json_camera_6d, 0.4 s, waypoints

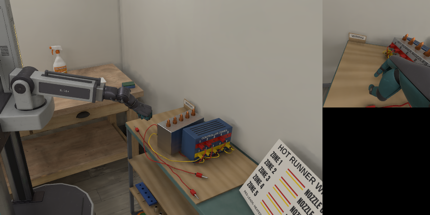R -90 58 1855, 0 66 75, 100 3 -2, 10, tips 15 27 122, 15 68 123, 6 36 87, -8 31 78, -18 33 70. Base. Camera 1884, 1 -88 -48
{"arm": {"position": [-0.090, 0.058, 1.855], "rotation": [0.036, -0.750, 0.661, 0.999, 0.026, -0.025], "gripper": 0.010, "thumb": [0.015, 0.027, 0.122], "index": [0.015, 0.068, 0.123], "middle": [0.006, 0.036, 0.087], "ring": [-0.008, 0.031, 0.078], "little": [-0.018, 0.033, 0.070]}, "base": [0.000, 0.000, 0.000]}

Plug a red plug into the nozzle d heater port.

{"arm": {"position": [-0.137, 0.111, 1.852], "rotation": [-0.419, -0.707, 0.570, 0.893, -0.208, 0.398], "gripper": 0.010, "thumb": [0.015, 0.027, 0.122], "index": [0.015, 0.068, 0.123], "middle": [0.006, 0.036, 0.086], "ring": [-0.008, 0.031, 0.077], "little": [-0.018, 0.033, 0.071]}, "base": [0.000, 0.000, 0.000]}
